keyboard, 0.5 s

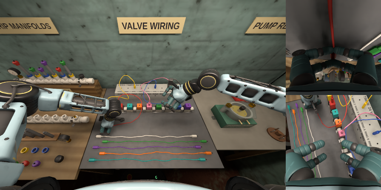R 111 400 306, -58 80 15, 25 0 97, 34, tips 19 -25 111, 19 24 111, -19 24 111, -19 -24 111. L -245 588 241, -47 88 -8, 17 0 -98, 0, tips 19 7 106, 19 -7 106, -19 -4 107, -19 4 107. Base. Head 0 49. Camera 590, 0 75 66, 100 0 0

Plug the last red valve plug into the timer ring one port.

R> a29 r10 w1 i1 q3 j11 z6 L> d10 r52 w5 e2 l7 thumb 0 2 5 index 0 -4 7 middle 0 -4 7 ring 0 4 8
